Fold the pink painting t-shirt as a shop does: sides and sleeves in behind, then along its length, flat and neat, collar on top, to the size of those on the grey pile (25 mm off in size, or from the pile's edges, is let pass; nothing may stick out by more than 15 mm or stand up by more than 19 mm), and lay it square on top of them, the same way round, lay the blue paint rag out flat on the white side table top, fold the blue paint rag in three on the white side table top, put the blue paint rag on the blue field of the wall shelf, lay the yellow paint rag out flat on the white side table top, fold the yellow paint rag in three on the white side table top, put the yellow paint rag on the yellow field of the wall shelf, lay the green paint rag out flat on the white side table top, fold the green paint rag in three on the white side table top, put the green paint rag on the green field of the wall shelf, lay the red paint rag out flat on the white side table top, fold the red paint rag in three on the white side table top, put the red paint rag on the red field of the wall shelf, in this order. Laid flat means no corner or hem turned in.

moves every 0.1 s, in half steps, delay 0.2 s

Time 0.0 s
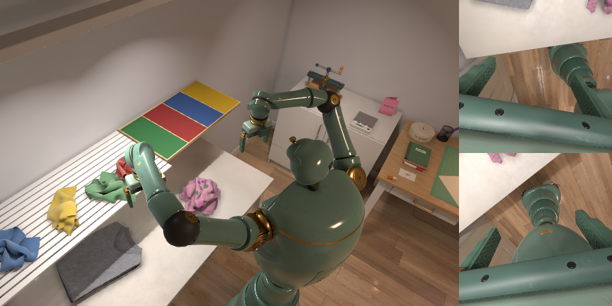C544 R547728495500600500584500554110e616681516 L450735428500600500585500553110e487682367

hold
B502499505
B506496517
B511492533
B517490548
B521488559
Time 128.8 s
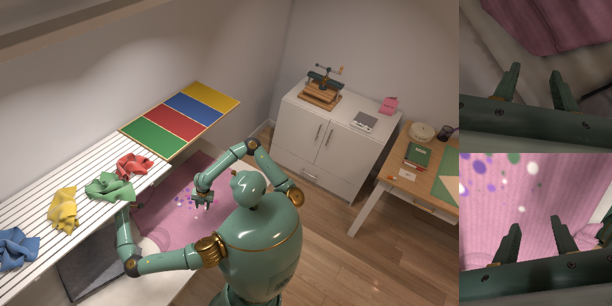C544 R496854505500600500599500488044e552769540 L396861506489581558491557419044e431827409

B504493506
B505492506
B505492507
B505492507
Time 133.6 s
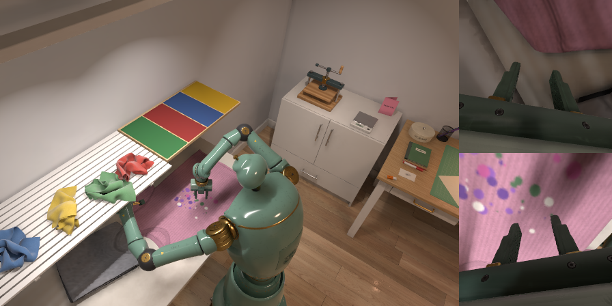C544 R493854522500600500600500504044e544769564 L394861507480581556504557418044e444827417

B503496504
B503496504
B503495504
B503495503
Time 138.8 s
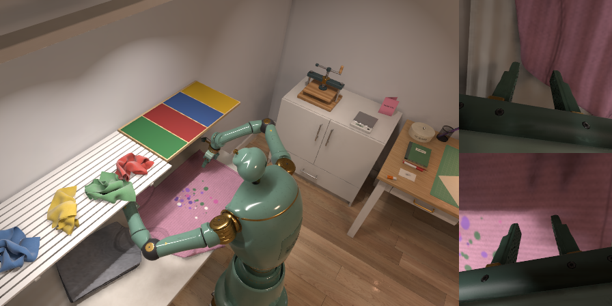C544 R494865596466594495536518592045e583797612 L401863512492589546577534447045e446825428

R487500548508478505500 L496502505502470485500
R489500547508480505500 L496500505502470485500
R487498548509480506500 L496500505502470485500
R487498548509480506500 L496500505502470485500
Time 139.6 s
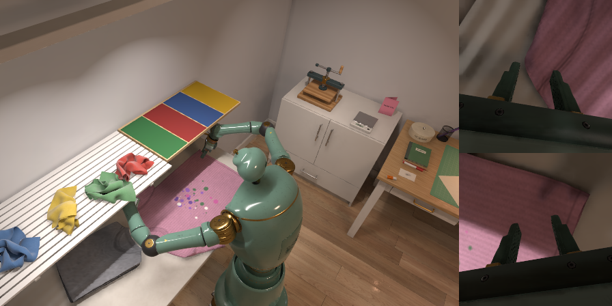C544 R489865617460591494503508600045e582804613 L399865514492590543598514489045e445824433

R490498544509480506500 L496500505502472487500
R493498538506484506500 L495500503500478488500
R495498526505488504500 L498500501502484492500
R498498513
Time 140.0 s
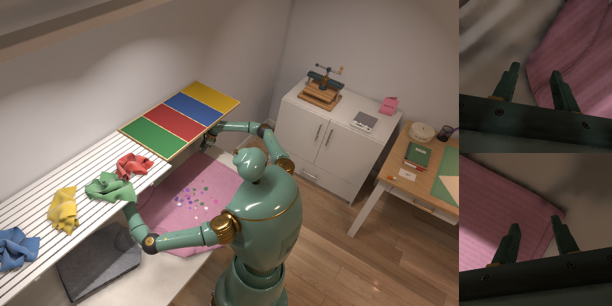C544 R487865626457590493489502599045e579807612 L398865515492590543600504508045e445823434

L499498498500498500500
hold
hold
hold
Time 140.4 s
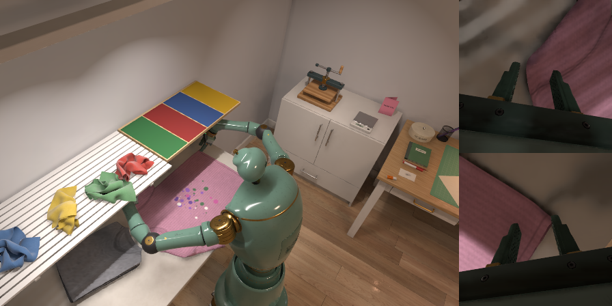C544 R486865630456590493483500599045e578808612 L397865515493590543599501516045e445823435

hold
R500498500
R500496500
hold
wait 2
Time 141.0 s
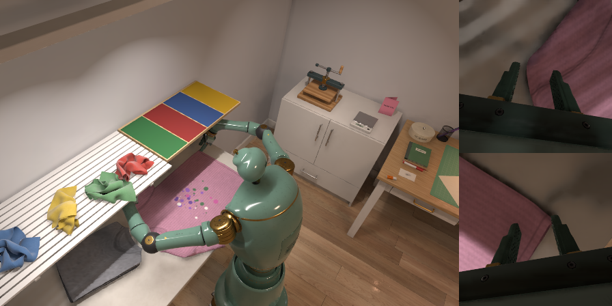C544 R486865630456590493484500599045e578808612 L397865515493590543599501515045e445823435

R498502501502494499500 L501500502500504500500
R496504500501488497500 L501504506497506499505
R493508500501480497500 L502506511497510499500
R490510499502474496500e467504488 L501508513497516499496
R491510501502472496500 L500508514496518500500
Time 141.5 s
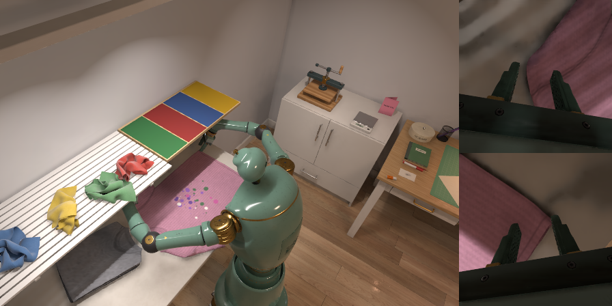C544 R485866630458590490477500597045e575809611 L397866516494590542599501512050e445824437

R491508501501470494500 L500506514496518500500
R491512501501470494500 L501508513494516499500
R491510501502472496500 L501508513494516499500
R491514501502478496500 L502512511496514500500
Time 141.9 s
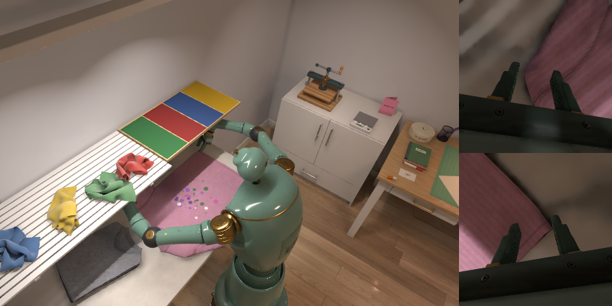C544 R483868630463591483459500591045e568810608 L397867519499591540600501500046e445823443

R493518500502484496500 L503516508498510501504
R496522498502492499500 L502522503
R500524500 L501524502
R503522501 L503520501500500500497
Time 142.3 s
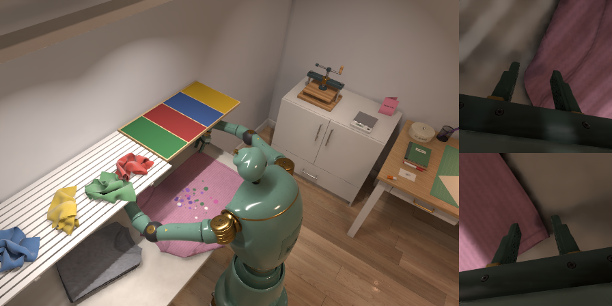C544 R481871631469593478444501583045e558813603 L397870522504593537600500490050e445824449

R500514500 L503514498
R500506500 L501506497
hold
hold
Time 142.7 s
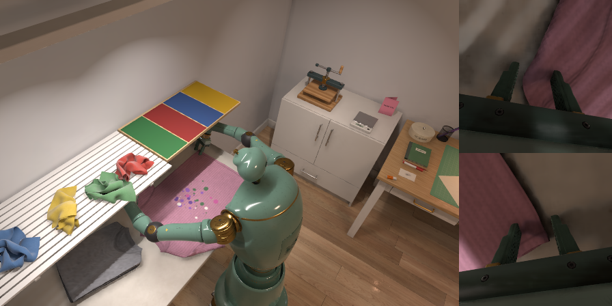C544 R481876631469593478443500582045e557815601 L397875522504593537599500490047e446826449

hold
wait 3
R502500499 L502502499
R502502499 L502504499
R502504499 L502504499
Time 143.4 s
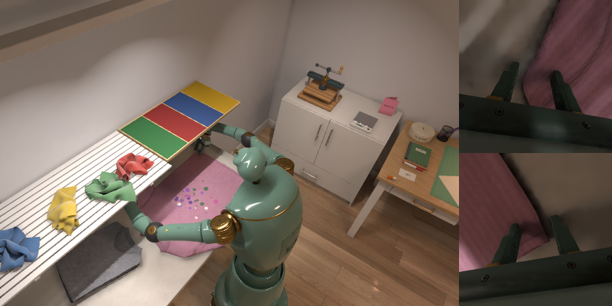C544 R481876631469593479443500582045e557815602 L397875522504593538599500490047e446826449

R500504500 L500502500
R500504500 L500502500
R502504499 L502504499
R502504499 L502504499
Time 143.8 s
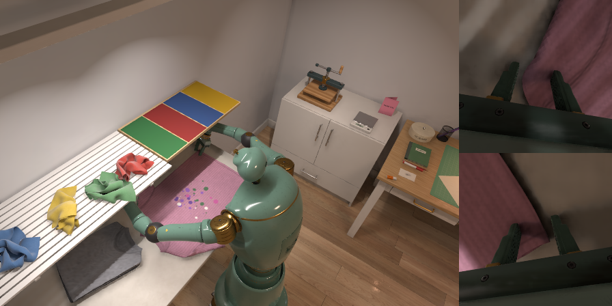C544 R481877631469593479443500582045e557816601 L397876522504593537599500490047e446826450

R502504499 L503504501
R504504495 L507504500
R506504491500500500492 L511504498498500501491
R506504491 L511504498
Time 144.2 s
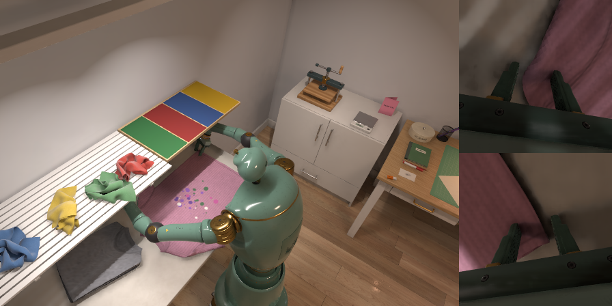C544 R481878631469593478443500582045e557816601 L397877522504593538599500490047e446827450

R506504491502500499491 L511504498500500500484
R506504491 L511504498
R506504491500498500490 L511504498500500500490
R506504491 L512504500
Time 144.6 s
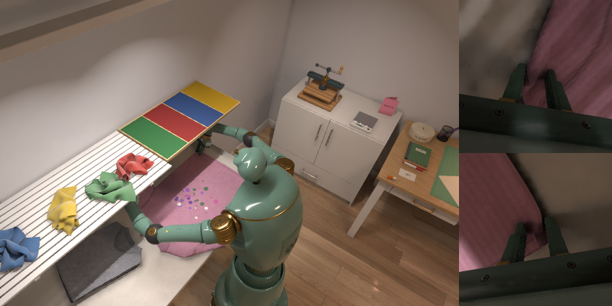C544 R482878629469593479443500582028e560816603 L400877521504593537599500490029e446827448

R506504491500500500491 L511504498500500500490
R508504490 L512504497
R507504493500500500495 L508504497500500500495
L506504499
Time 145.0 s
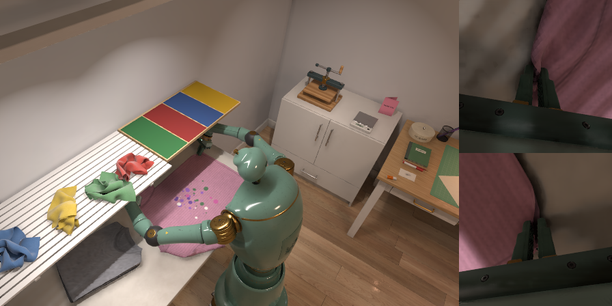C544 R483878627469593479443500582008e563816605 L402877521504593538599500490008e446828445

hold
hold
hold
hold
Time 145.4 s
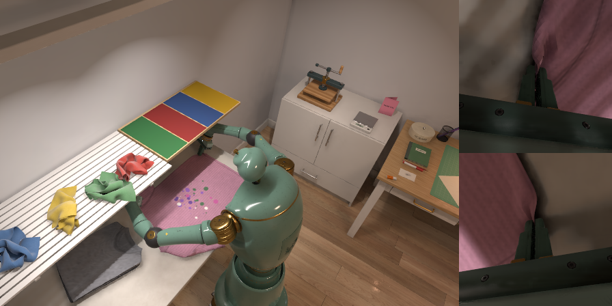C544 R484878627469593479443499582002e565816606 L403877521504592538600500490004e446828444

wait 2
R501500497503498501500 L503496501499504503500
R502494496504496502500 L506488499500508504500
R507484496506492506500 L507474496503512508500
R507474493510490508500 L509462492505516511500
R509470492510490508500 L513462490506516513500
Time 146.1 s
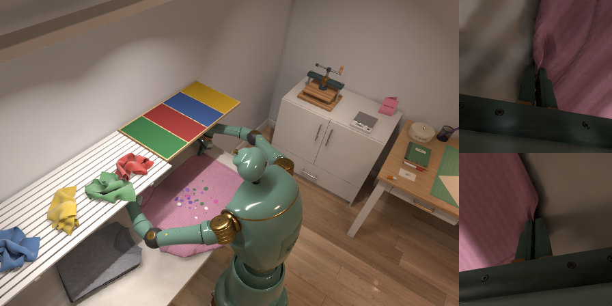C544 R484877626468593480441497581002e566816607 L403875521503592538599503486004e446828443

R514474492510490508500 L516468488505516511500
R515476490508488509500 L518470487505516511500
R517478489508488509500 L521470485505516511500
R518480487509490506500 L524474482504514510500
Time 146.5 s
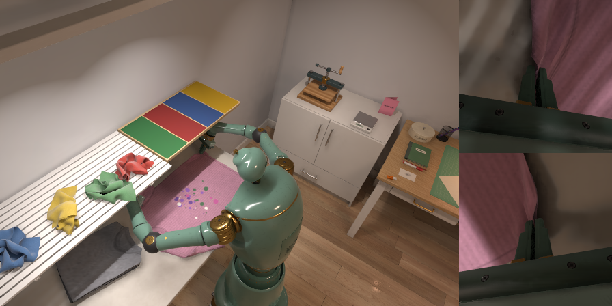C544 R486871625464592485436487575002e574813610 L406868519499591541596513474004e446826437

R519482486509492506500 L526480481504514510500
R520484487507492507500 L528482480504514510500
R522484486507492507500 L531480481504514510500
R523488483507492507500 L531484481504514510500
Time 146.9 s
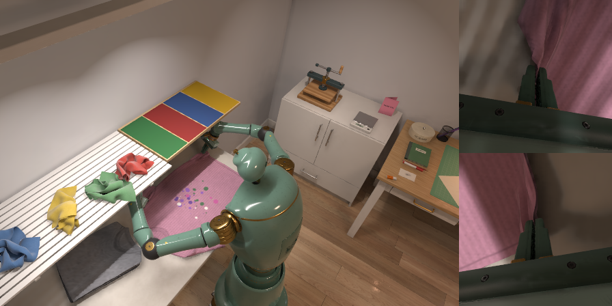C544 R490867622459591488431478570002e582812612 L411863515496590544591522465004e447825428

R523490483509490506500 L531488478504514510500
R524492482509490506500 L531490478504512510500
R524492482506492506500 L531490478504512510500
R524496482506492506500 L531492478504514510500
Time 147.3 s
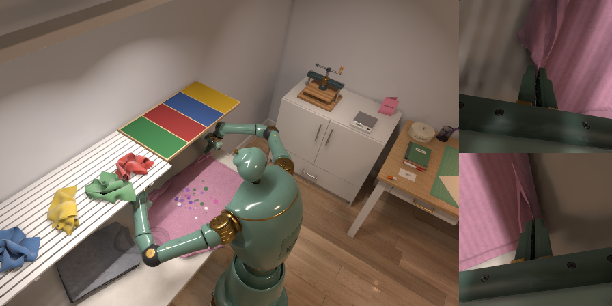C544 R495865619455589491428470563002e590811614 L418860511493588547585530457004e449824420

R524498482507492507500 L532498475504514510500
R524498482509492506500 L530500477504514510500
R524498482509490506500 L530500477504514510500
R523502481507490507500 L530504477504514510500
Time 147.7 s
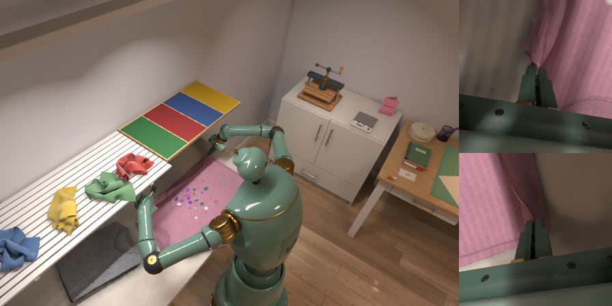C544 R501864615451587493426462556002e600811614 L425858505491586551577538449004e452821409

R523504481507492507500 L529508479504514510500
R523506483509490506500 L529510479504514510500
R521508485509490506500 L529512479505514511500
R519512486508490509500 L528516480505516511500
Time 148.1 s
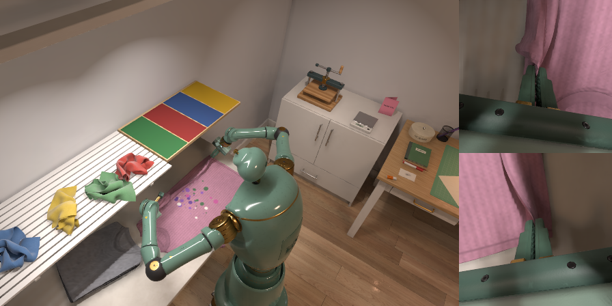C544 R506865611447584495425455548002e607812613 L432860500490583554568545443004e456818401

R519514486511490510500 L524520482503516512500
R518518487510490508500 L521524485504516514500
R515520490510488508500 L519526486506518513500
R512522493510488508500 L516528488506518513500
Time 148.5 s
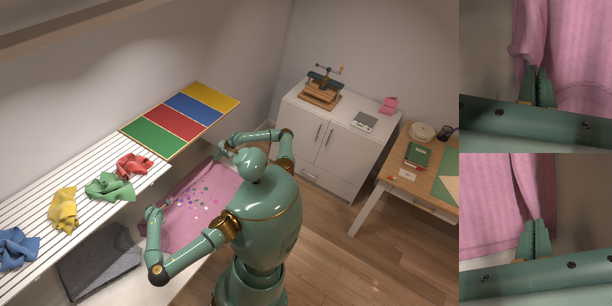C544 R509867608442581497425448540002e612814613 L437864497489581557558552438004e459816396

R508522495510490508500 L511528491505516511500
R507516496507492507500 L506524494504512510500
R505512497506494506500 L504516495503508508500
L502506496
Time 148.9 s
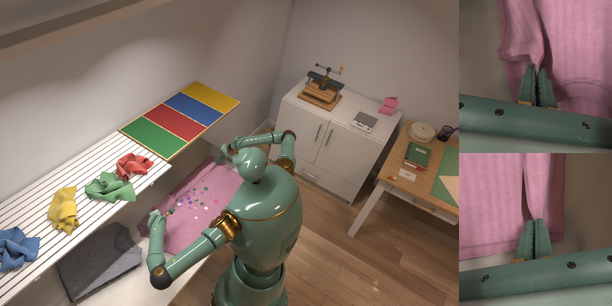C544 R511872607438578497425441530002e617816611 L439870495489578562545559433004e462813392

hold
L500500500500502500500
hold
hold
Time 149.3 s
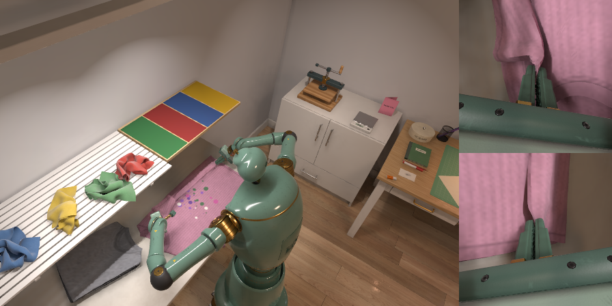C544 R512873606436577498425439527002e618816611 L440872494489577563542561433004e463813392

hold
R503500498
R507500496
R510500494
R512498493500500500514 L502498499500500500514
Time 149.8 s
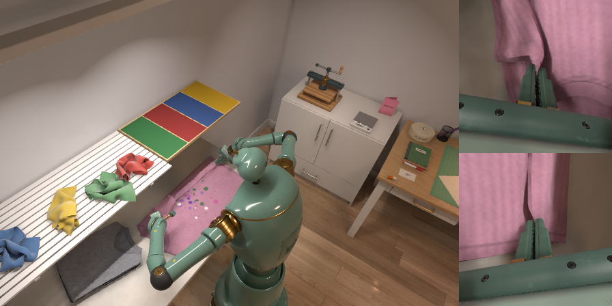C544 R512873606436577498425439527002e619816611 L440872495489577563541561432004e463813392

R512496493500500500506 L502498499500500500505
R508496495
R505494497500500500511 L502496499500500500509
R503494498500500500516 L503494498500500500515
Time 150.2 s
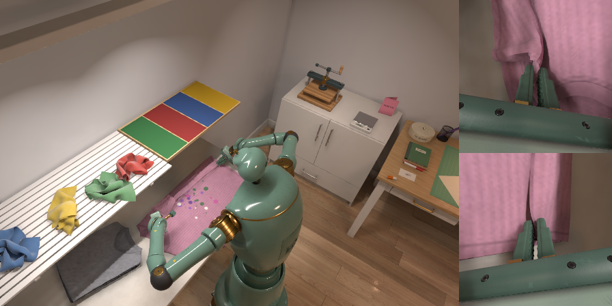C544 R515873605436577498426439527007e621816610 L440872494489577563541561432008e463813392

R508490495 L506490494
R514486492500500500503 L510486489
R518484491 L514484484
R521482489 L517482482500500500505
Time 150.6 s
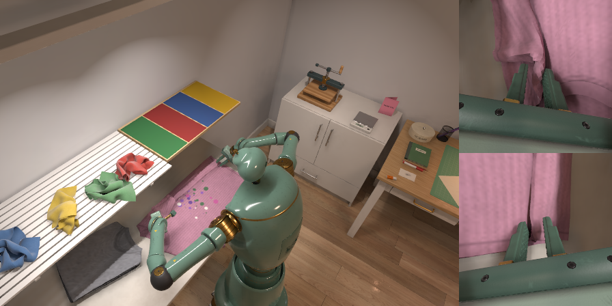C544 R516871604436577498426439527026e622815610 L441870494489577563541561432023e463812391

R523482488 L517482485
R521482489499504498504 L514482489498496501500
R517484494494514494500 L508484497494488499500
R513486494488522491503 L501486506493482497504
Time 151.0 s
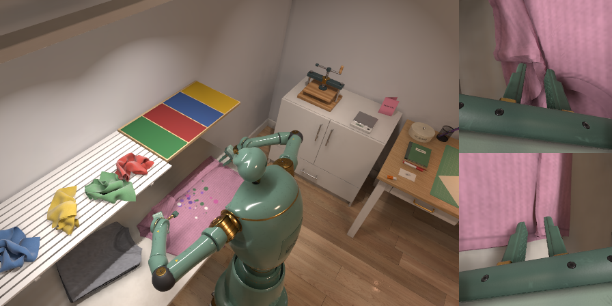C544 R521867601437577499426440529030e627813608 L444866490488577562542561433028e466806388

R511488495486526490500 L497488511492478498500
R512486493486526490500 L496488512491476496503
R512486493486526490500 L496486512491478496500
R511486495486526490505e489486505 L497486511492478498500
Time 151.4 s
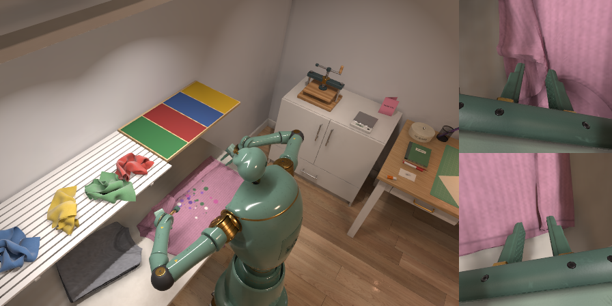C544 R523865600441581502428447545033e627812609 L444863492481581556552557436035e464808389

R511486495488526489500 L497486514492476498500
R513486494487526487500 L497486514491476496505
R512486493485526488500 L497486514489476497500
R512486493486526490505 L497488514490478499500
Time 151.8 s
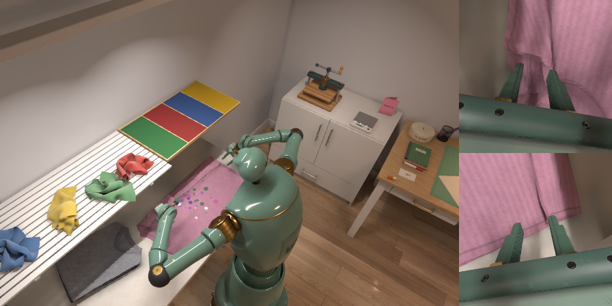C544 R526862599449586505435458564038e626809609 L443861494475585547564551443040e460815395

R514486492486528490500 L497488514492478498500
R514486492486526490500 L497486511491476496505
R512486493487526487500 L497486511489476497500
R512486493488526489503 L497488514490478499500
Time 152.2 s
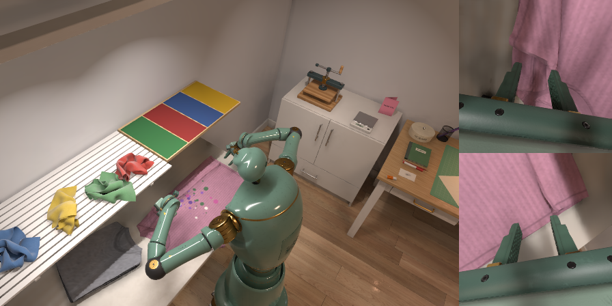C544 R529859598457590505447471580043e623808610 L443858497469588536574546451045e454822406

R510488494490520492500 L497490511493482500500
R507492496491514494500 L501492506496488500500
R503496498 L502496503497494499500
L500498500499498498504
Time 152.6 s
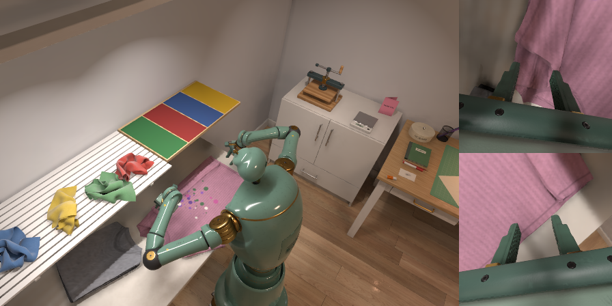C544 R532856596465594503461482590046e621806611 L442855500465590525582542461045e449823417

hold
L502498499500500500497
hold
L500500500
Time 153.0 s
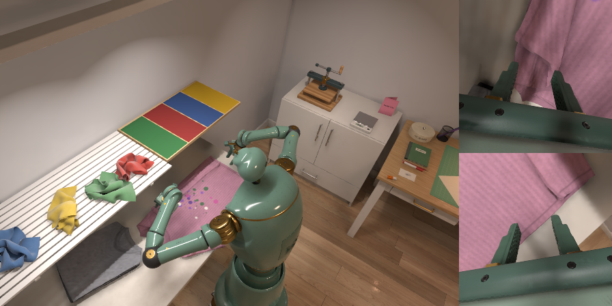C544 R532856596466594503461483591046e621806611 L442855500466591524582542462046e449823418

hold
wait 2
L498500501502494499500
L496504505502488496503
L494506509503480493500
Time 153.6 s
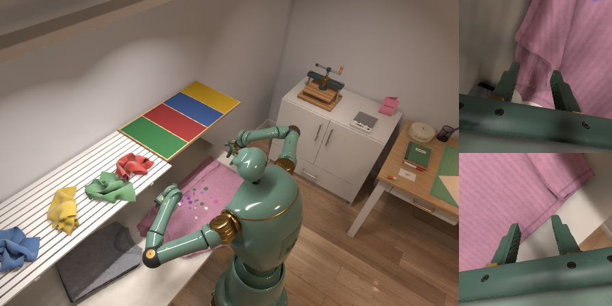C544 R532856596466594503461483591046e621806611 L442855500465591524583541462046e449823418

L493506511502474492494
L491506512504470491500
L493508511504470491500
L490506511504470491500
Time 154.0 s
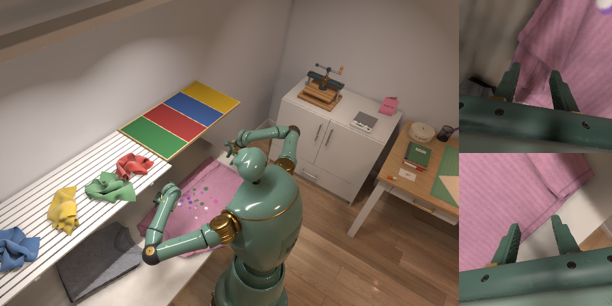C544 R532856596466594503461483591046e621806611 L440857503467592519591537480043e448823423

L491506512504470491500
L491506512503470489500
L490506511504470491497
L492508510504470491500
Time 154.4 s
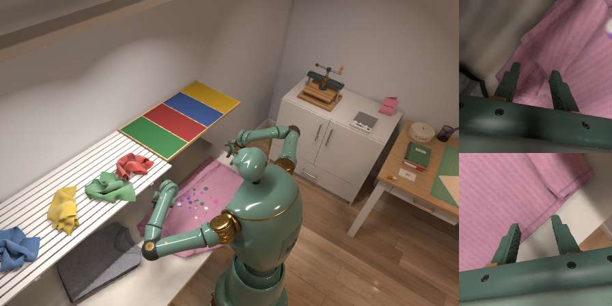C544 R532856596466594503461483591046e621806611 L439859505470594515595531500043e447823427

L494506513504472491500
L494506513504472491500
L496508512504470491500
L493508511504470491500
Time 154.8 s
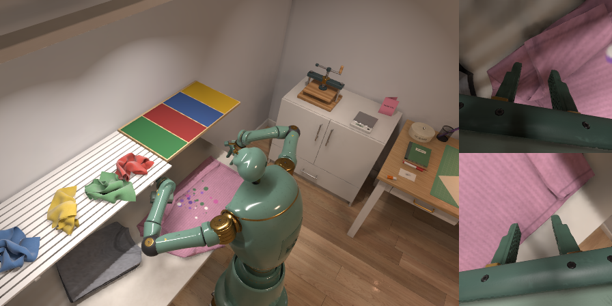C544 R532856596466594503461483591046e621806611 L437861508475596510594522525040e445822432

L493508511504470491497
L494508513504470491500
L494508513504470491500
L493508511504470491500
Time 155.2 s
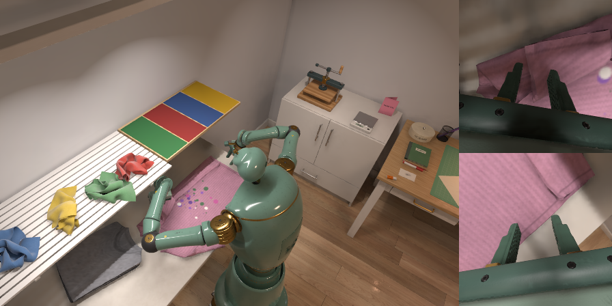C544 R532856596466594503461483591046e621806611 L435862511479597508588515544037e445822435

L493506511504470491500
L492506514504472491500
L493506516504472491497
L492506514504470491500
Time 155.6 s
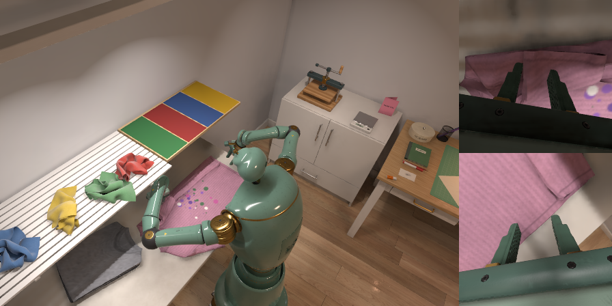C544 R532856596466594503461483591046e621806611 L433864514486599506575507566037e444822440

L493508511504470491500
L496514509503480493500
L499520506502488496500
L499526503
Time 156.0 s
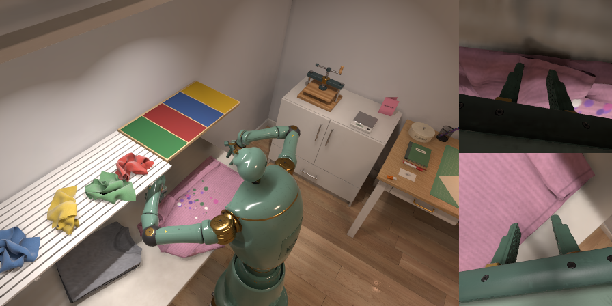C544 R532856596466594503461483591046e621806611 L432867517491599506561501579034e444822443

L498528501
L500524500
L502516499
hold
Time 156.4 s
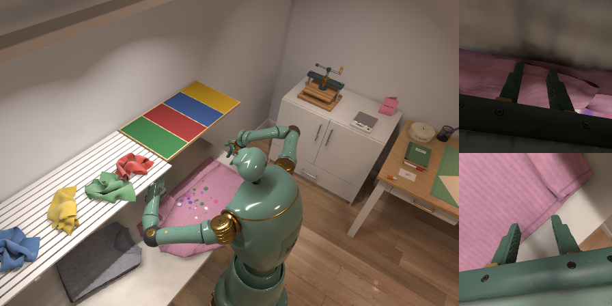C544 R532856596466594503461483591046e621806611 L432873518492599506559500581034e445825443

L502500499
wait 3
L500500500
L500502500
L502504499
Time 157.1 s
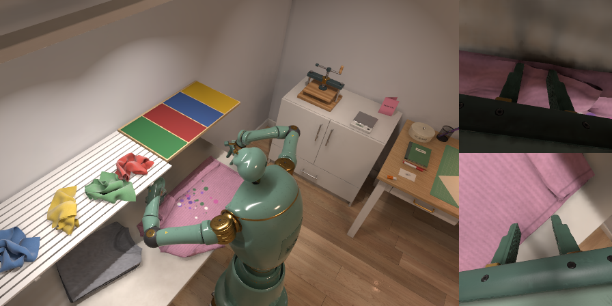C544 R532856596466594503461483591046e621806611 L432874518492599506559500581034e445826443

hold
L502502499
L500502500
L500504500
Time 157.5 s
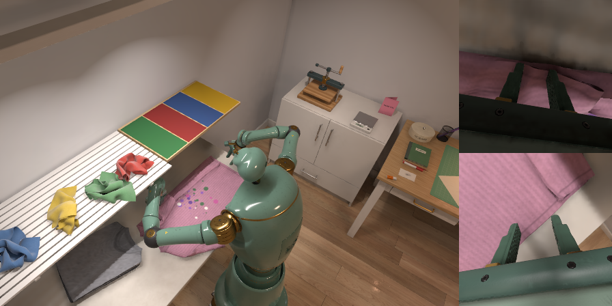C544 R532856596466594503461483591046e621806611 L432875517492599506559500581034e445826443

hold
L502502499
L502502499
L502504499
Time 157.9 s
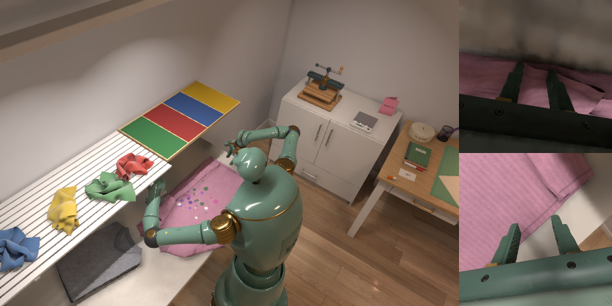C544 R532856596466594503461483591046e621806611 L432875518492599506559500581034e446826443

L500502500500500500490
L500500500500500500490
L499500498
L501502497500500500503
